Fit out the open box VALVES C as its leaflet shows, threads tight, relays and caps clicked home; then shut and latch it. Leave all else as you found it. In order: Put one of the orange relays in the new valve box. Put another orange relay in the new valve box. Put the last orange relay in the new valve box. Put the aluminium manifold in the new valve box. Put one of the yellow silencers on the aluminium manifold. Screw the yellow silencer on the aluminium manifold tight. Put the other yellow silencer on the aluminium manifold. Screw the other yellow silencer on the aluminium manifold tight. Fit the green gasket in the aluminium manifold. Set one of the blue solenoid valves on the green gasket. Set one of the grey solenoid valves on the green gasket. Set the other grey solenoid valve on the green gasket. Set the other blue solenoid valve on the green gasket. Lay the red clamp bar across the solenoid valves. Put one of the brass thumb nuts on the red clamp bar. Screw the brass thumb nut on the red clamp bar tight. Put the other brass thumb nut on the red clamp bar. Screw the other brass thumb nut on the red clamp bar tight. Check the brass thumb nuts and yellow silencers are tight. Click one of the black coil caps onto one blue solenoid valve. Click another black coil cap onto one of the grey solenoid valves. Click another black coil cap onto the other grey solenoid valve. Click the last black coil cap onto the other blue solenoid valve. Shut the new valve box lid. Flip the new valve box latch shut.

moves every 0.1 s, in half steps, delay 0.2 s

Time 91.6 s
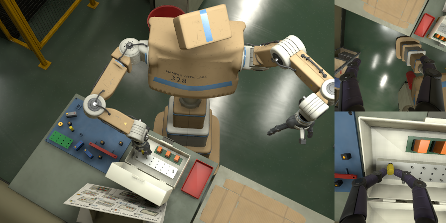C564 R466904392499600500592501461013t500485646i500515646e423811411 L615798372500600500400500508126t500575646i500426647e604741427

R499498502500466500500
R499498502500468500500t500499500
R499498502500468500500
R500498503500464500500
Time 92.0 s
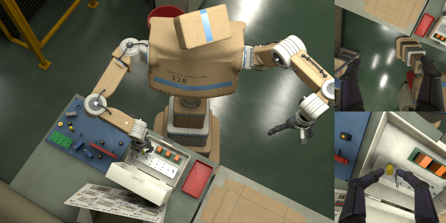C564 R467904392500600500600500500025t500479646i500520646e424809410 L615798372500600500400500508126t500575646i500426647e604741426

R500498503500442500500
R500496503500420500500
R500496503500408500500e504486498
R499498504500404500500
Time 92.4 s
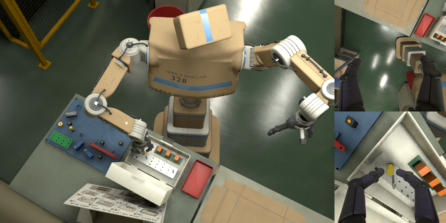C564 R467904392500600500595500532025t500479646i500521646e424808410 L615798372500600500400500508126t500575646i500426647e604741426

R499498502500406500500e510482497
R499496502500406500500t500504500i500496500
R499496502500408500500
R500498503500410500500t500504500
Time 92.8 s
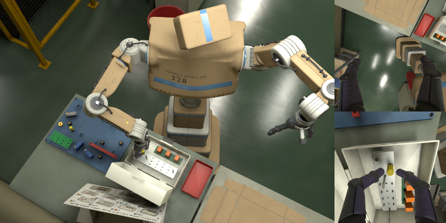C564 R467904392500600500550500587025t500479646i500521646e426805409 L615798372500600500400500508126t500575646i500426647e604741426

R500498503498444499500t500504500i500496500
R500498503498490499500t500504500i500496500
R499498502500538500500t500504500
R499498502500574500500t500504500i500501500
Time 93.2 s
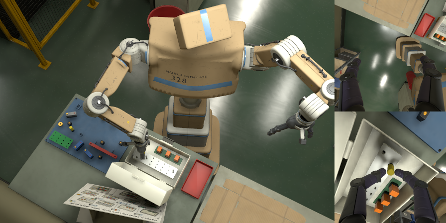C564 R467904392500600500494500600017t500484646i500517646e426802409 L615798372500600500400500508126t500575646i500426647e604741426

R499498502500590500500t500505498i500491497e497510500
R499498502500594500500t500516492i500474487
R499498504500594500500t500526485i500460475
R499496504500594500500t500528483i500459472
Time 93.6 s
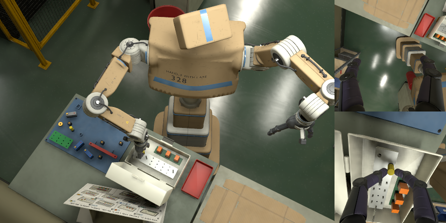C564 R467904392500600500539500592013t500487646i500516647e426804409 L615798372500600500400500508126t500575646i500426647e604741426

R499496504500592500500t500528483i500459473
R499496504500594500500i500460473e500508500
R502496504500596500500
R502496504500596500500
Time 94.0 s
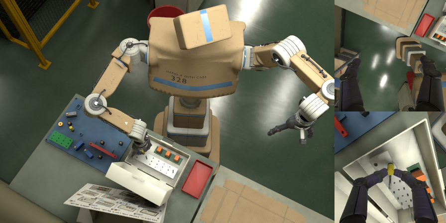C564 R467904392500600500590500544008t500488645i500513645e424808410 L615798372500600500400500508126t500575646i500426647e604741426

R502496504501594498500
R504496505501588498500t500522488i500469482
R505496504500556500500t500508497i500488496
R505496504500512500500t500499500i500501500
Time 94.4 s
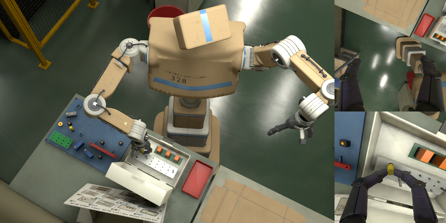C564 R466904392500600500596500473008t500488645i500513645e423810411 L615798372500600500400500508126t500575646i500426647e604741427

R505496504500464500500t500497500i500503500
R505496504500428500500t500496500i500505500e506484495
R503496502500434500500t500494500i500506500
R502498501500456500500t500494500
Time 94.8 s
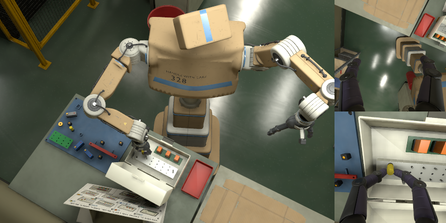C564 R466904392499600500592501461013t500485646i500515646e423811411 L615798372500600500400500508126t500575646i500426647e604741427

R499498502500466500500
R499498502500468500500t500499500
R500498503500468500500
R500498503500464500500
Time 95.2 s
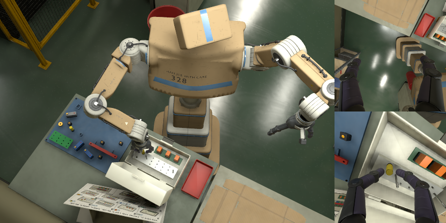C564 R467904392499600500600501499025t500478646i500520646e424809410 L615798372500600500400500508126t500575646i500426647e605741426

R499496504500442500500
R500496503498420499500e505486496
R500498503498408499500
R499498502500406500500
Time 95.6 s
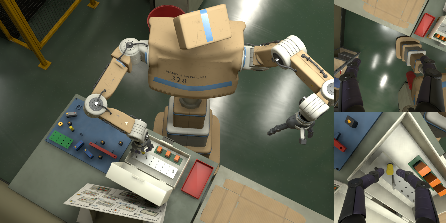C564 R467904392499600500595501532025t500479646i500521646e424808410 L615798372500600500400500508126t500575646i500426647e605741426

R499496502500406500500
R499496502500404500500t500504500i500496500
R499498504500406500500e509484494
R500498503500414500500t500504500
